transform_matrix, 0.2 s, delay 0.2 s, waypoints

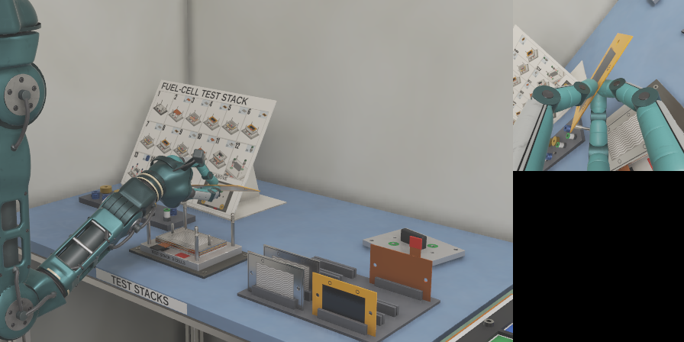R 514 159 153, 91 27 -31, -23 -29 -93, 0, tips 0 -10 152, 6 3 152, -6 3 152. Base. Camera -216 -1256 641, 49 83 -27, 86 -51 0
matrix: 0.342 -0.231 0.911 0.514 -0.918 -0.289 0.272 0.159 0.201 -0.929 -0.311 0.153; gripper: 0.000; thumb: 0.000 -0.010 0.152; index: 0.006 0.003 0.152; middle: -0.006 0.003 0.152
base: 0.000 0.000 0.000

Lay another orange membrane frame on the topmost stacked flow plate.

matrix: 0.328 -0.166 0.930 0.475 -0.938 -0.179 0.298 0.206 0.117 -0.970 -0.214 0.126; thumb: 0.000 0.003 0.145; index: -0.009 -0.006 0.141; middle: 0.009 -0.005 0.142
